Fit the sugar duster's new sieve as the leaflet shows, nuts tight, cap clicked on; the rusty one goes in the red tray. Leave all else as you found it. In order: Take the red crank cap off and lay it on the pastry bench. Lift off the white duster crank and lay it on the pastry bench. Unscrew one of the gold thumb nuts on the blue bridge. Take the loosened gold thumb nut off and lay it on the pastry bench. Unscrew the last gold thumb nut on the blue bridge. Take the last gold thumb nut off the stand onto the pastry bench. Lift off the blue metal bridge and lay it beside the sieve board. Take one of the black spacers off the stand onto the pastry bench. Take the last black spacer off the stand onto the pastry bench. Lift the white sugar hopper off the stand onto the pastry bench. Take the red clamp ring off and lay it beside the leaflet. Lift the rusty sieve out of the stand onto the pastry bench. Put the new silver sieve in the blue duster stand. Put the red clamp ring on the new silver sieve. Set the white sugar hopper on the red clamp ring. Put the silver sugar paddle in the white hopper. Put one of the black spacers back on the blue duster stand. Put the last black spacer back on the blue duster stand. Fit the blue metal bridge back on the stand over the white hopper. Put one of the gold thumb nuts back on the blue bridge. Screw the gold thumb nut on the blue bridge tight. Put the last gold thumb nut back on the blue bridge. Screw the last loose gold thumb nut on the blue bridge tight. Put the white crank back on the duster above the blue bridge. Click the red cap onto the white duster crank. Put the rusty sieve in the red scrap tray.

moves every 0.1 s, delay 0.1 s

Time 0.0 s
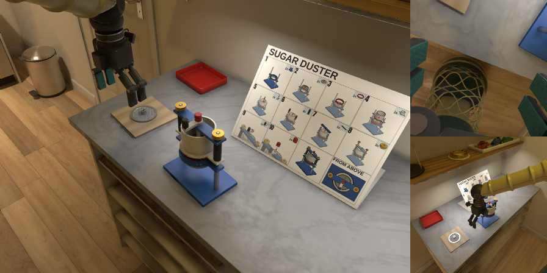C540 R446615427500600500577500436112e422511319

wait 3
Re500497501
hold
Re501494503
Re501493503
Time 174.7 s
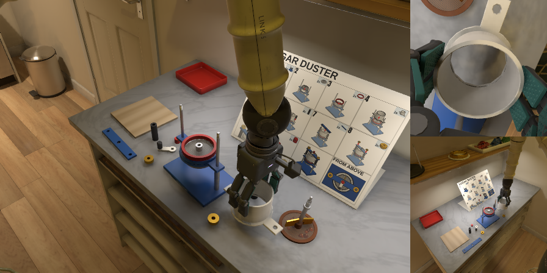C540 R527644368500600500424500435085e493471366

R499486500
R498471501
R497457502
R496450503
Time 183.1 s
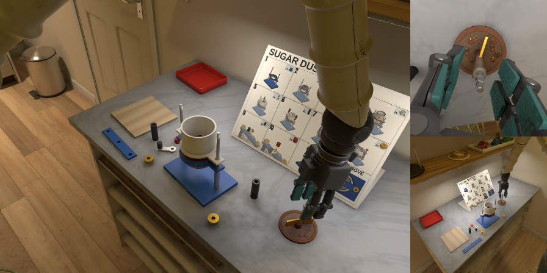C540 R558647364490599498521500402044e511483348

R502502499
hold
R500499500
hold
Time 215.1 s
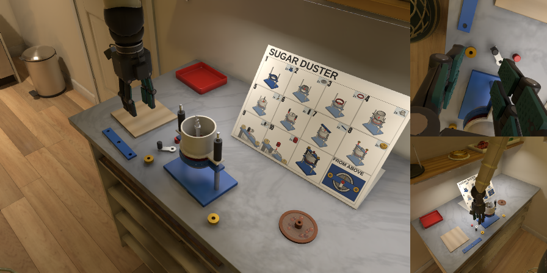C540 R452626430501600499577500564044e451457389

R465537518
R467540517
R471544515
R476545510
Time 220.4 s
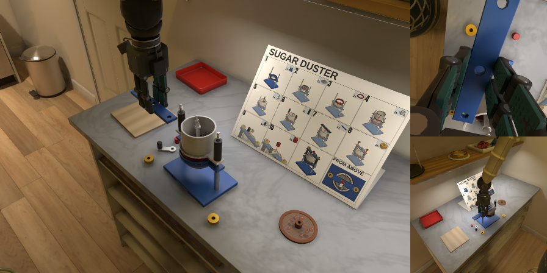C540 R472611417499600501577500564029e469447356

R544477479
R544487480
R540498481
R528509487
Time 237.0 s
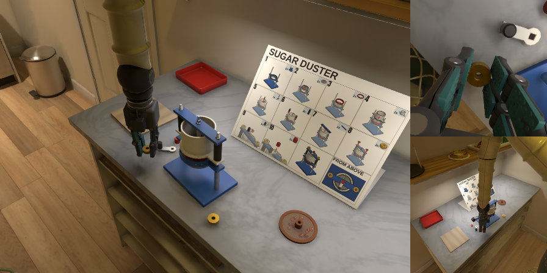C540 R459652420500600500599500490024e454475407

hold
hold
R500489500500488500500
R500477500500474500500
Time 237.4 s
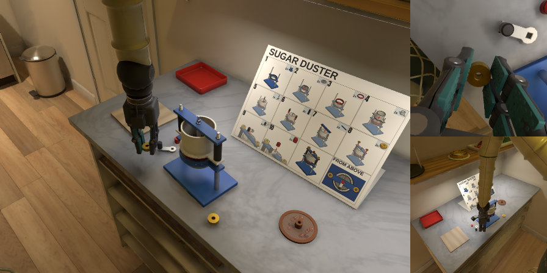C540 R459650420500600500600500497024e454473405

R500469499500463500500
R501466498500456500500
R502466500500452500500
R503469501500452500500
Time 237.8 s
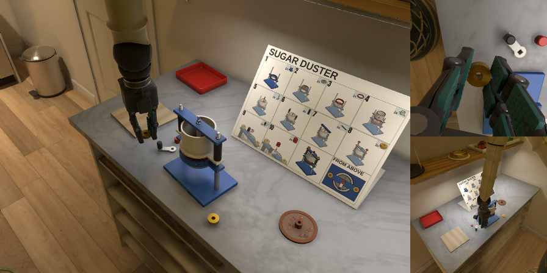C540 R459636419500600500582500557024e457461391

R504470501500452500500
R506471500500452500500
R508472500500452500500
R510473500500452500500
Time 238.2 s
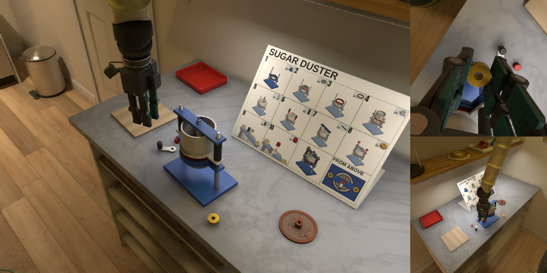C540 R462623419500600500523500597024e471456371

R512474500500452500500
R514475499500453500500
R518478499500453500500
R523481500500452500500
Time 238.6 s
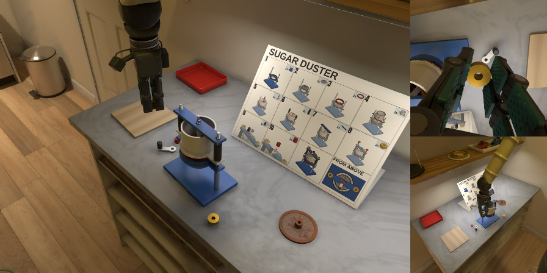C540 R467613419500600501461499592024e488459353

R529488501499452500500e544532458
R533494501499454499500e540534464
R529501500500463499500e529528475
R520504500500474500500
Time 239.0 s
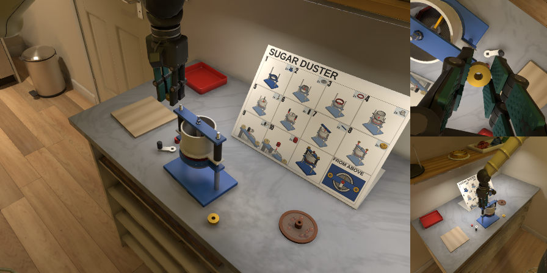C540 R482609419500600500409500540024e509475330

R510503500500487500500
R502500500500496499500
hold
hold
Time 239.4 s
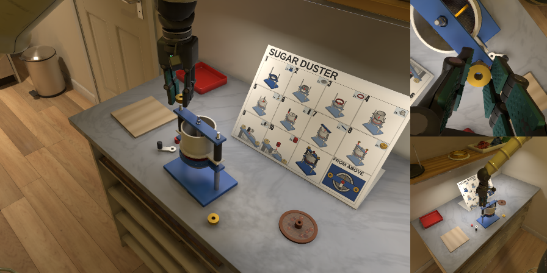C540 R485610419500600500404500529024e512478328

R499502500
R499505500
R498506500
R498506500
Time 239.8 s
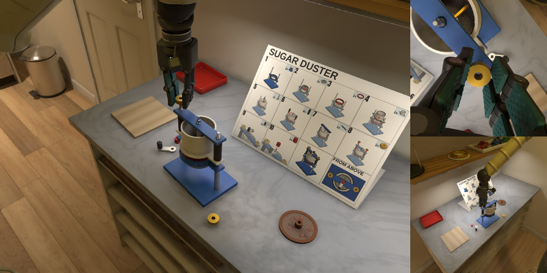C540 R484612419500600500404500529024e511478330

R498505501
R499505501
R499506501
R499505500500504501500
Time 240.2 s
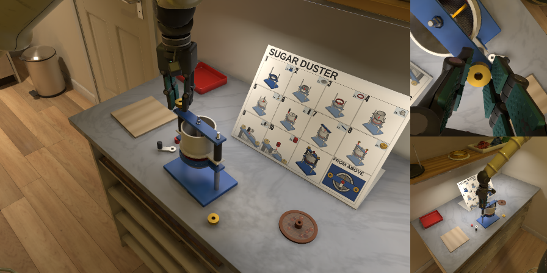C540 R484614419500600500404500530024e512478332

R499502500500523500500
R498499501500544500500e483481513
R498499501500554500500
R498499501500556500500
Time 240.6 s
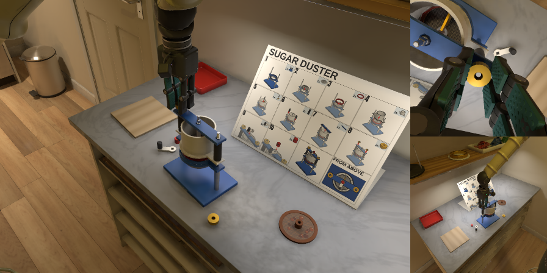C540 R484615419500600500434500575024e505471337

R499500501500557500500e470474522
R499500501500558500500
R499500501500558500500
R499500501500558500500
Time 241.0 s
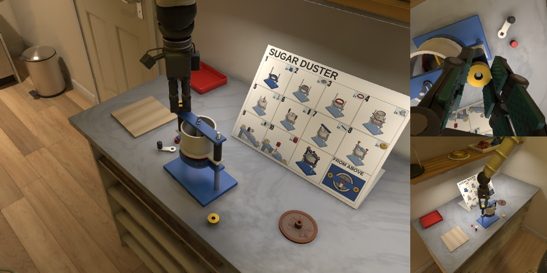C540 R484615419500600500515500599024e491460348

R499500501500558499500
R499500501500558499500
R499499501500559500500
R499499500500559500500
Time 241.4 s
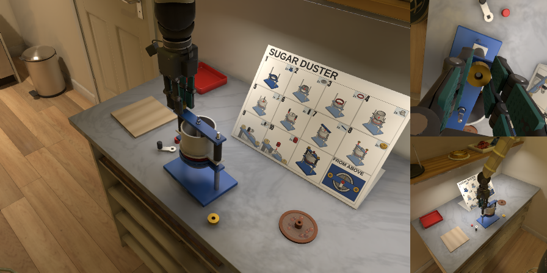C540 R484615419500600501586500551024e475453360

R498499500499558500500
R498499500499558500500
R498499500499559500500
R498499500499558500500
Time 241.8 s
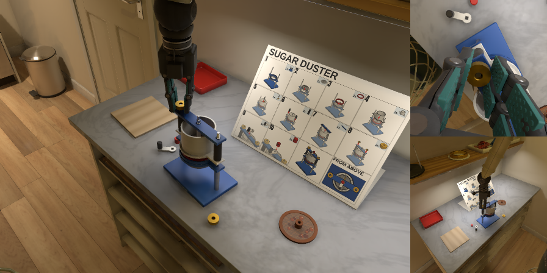C540 R484615419500600501597500476024e463450369

R498499500499558500500
R498499500499558500500
R498499500499558500500
R498499500500558501500
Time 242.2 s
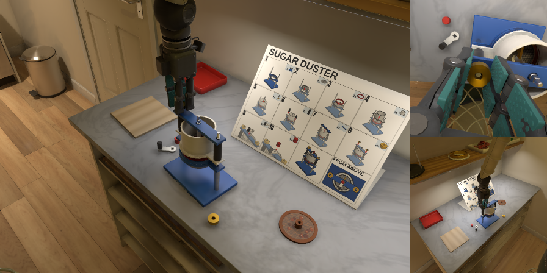C540 R484615419500600500543500410024e449449379

R498499501500558501500e470504521
R498499501500558500500
R498499501500558500500
R498498500500558500500
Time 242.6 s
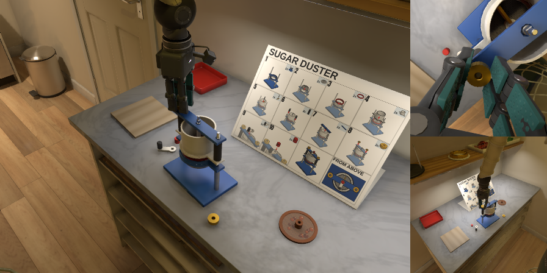C540 R484615419500600500457500410024e436451389

R498498500500559500500e462513525
R498498501500558500500
R498498501500558500500
R498498501500558500500
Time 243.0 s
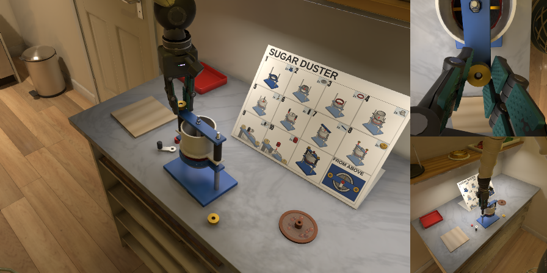C540 R484615419500600500401500487024e416459403

R498498501500554500500e476514515
R498498500500548500500e491505505
R499498500500540500500e496502502
R499498500500522500500
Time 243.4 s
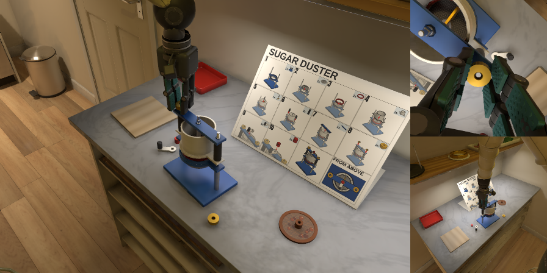C540 R484615419500600500417500556024e409464408

hold
hold
R498498500500500500516
hold
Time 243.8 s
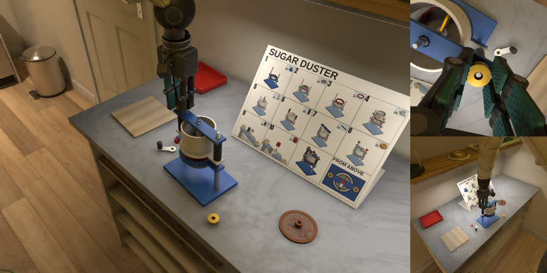C540 R484615419500600500421500561024e409464408

hold
hold
R501501499500498501500
R501501500500482501500
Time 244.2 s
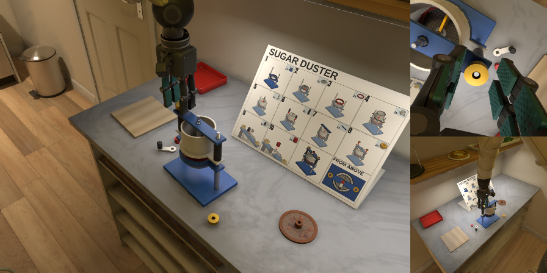C540 R484615419500600500421500561040e409464408

R500500500500459500500
R499499500500445500500
R500498499500441500500
R500499500500441500500
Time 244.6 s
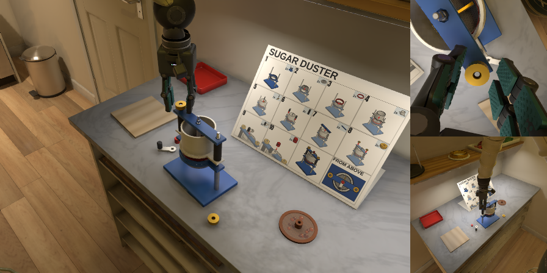C540 R484615419500600500400500492040e422456399

R500500500500442500500
R500500500500442500500
R500499500500441500500
R500499500500442500500
